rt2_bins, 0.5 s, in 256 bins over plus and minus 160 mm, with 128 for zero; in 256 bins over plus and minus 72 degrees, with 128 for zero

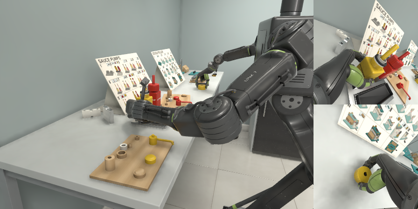R 355 -641 26, 0 0 -100, 94 -35 0, 46, tips 15 16 124, 24 77 125, 6 77 125, -10 41 58, -21 40 53. L 544 54 77, -16 -93 -33, -99 16 3, 51, tips 15 -14 124, 23 -80 126, 7 -80 125, -10 -43 56, -22 -42 51. Base. Camera 232 896 372, 27 -91 -31, -96 -29 0

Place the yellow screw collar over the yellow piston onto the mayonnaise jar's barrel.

0 128 127 159 128 128 128 170 128 128 128 128 128 128 128 128 128 128 128 127 128 129 127 128 128 128 128 128 128 158 128 128 128 128 128 128 128 128 128 128 128 128 128 128 128 128 128 128
